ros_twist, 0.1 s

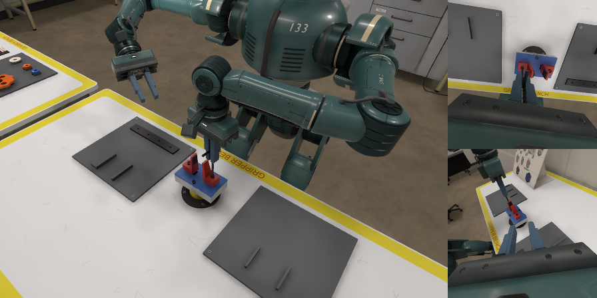R 398 -204 1021, 34 80 -50, 92 -39 0, 25. L 430 35 968, 0 1 -100, -11 -99 -1, 4. Base. Camera 825 345 1459, -60 -42 -68, -59 80 3

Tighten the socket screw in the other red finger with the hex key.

right_twist: {linear: {x: 0.000, y: 0.000, z: 0.000}, angular: {x: 0.00, y: 0.00, z: 0.00}}
right_gripper: {position: 0.025}
left_twist: {linear: {x: 0.009, y: 0.000, z: 0.000}, angular: {x: 0.00, y: 0.06, z: -1.03}}
left_gripper: {position: 0.000}
cmd_vel: {linear: {x: 0.000, y: 0.000}, angular: {z: 0.00}}
